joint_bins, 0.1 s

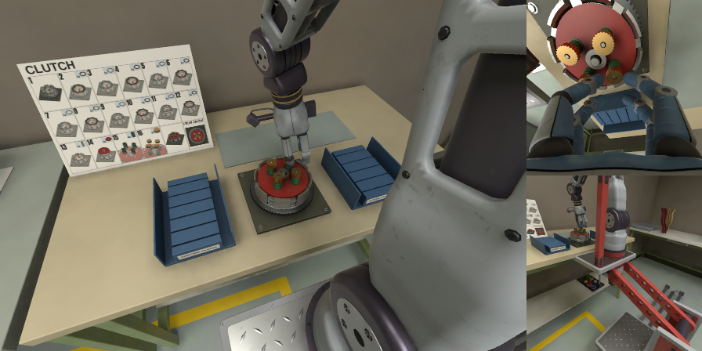R joints -1 10 131 -18 44 30, 648 -45 983, -6 -21 -98, 96 -27 0, 25, tips 18 -20 147, 18 20 147, -18 20 146, -18 -20 147. Torso joints 406. Base. Head -19 49. Camera 287 165 1374, 62 -21 -76, -32 -95 0

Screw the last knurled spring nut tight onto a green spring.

129 124 133 125 117 87 49 128 128 128 128 128 128 128 128 128 128 128 128 128 128 128 128 128 128
